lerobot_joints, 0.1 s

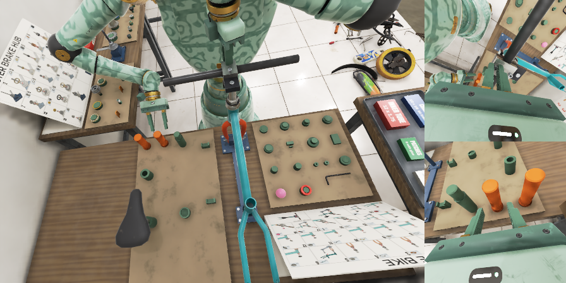R joints 41 70 -118 124 -27 -84 149, 291 -319 73, 82 1 -57, 1 -100 0, 50. L joints 100 10 -72 118 150 -134 -96, 316 0 405, 0 0 -100, 96 27 0, 8. Torso joints 322. Base. Camera 746 -36 787, -44 -7 -90, 10 99 -13
{"right_j1.pos": 41.2, "right_j2.pos": 70.3, "right_j3.pos": -117.8, "right_j4.pos": 124.2, "right_j5.pos": -26.8, "right_j6.pos": -83.7, "right_j7.pos": 148.7, "right_grip.pos": 46, "left_j1.pos": 99.8, "left_j2.pos": 10.4, "left_j3.pos": -71.9, "left_j4.pos": 117.6, "left_j5.pos": 150.1, "left_j6.pos": -133.6, "left_j7.pos": -95.9, "left_grip.pos": 8, "t1.pos": 321.6, "forward.pos": 0.0, "left.pos": 0.0, "turn_left.pos": 0.0}

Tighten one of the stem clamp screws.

{"right_j1.pos": 41.2, "right_j2.pos": 70.3, "right_j3.pos": -117.8, "right_j4.pos": 124.3, "right_j5.pos": -26.8, "right_j6.pos": -83.8, "right_j7.pos": 148.7, "right_grip.pos": 46, "left_j1.pos": 99.8, "left_j2.pos": 10.3, "left_j3.pos": -71.8, "left_j4.pos": 117.6, "left_j5.pos": 150.2, "left_j6.pos": -133.7, "left_j7.pos": -112.8, "left_grip.pos": 18, "t1.pos": 321.5, "forward.pos": 0.0, "left.pos": 0.0, "turn_left.pos": 0.0}
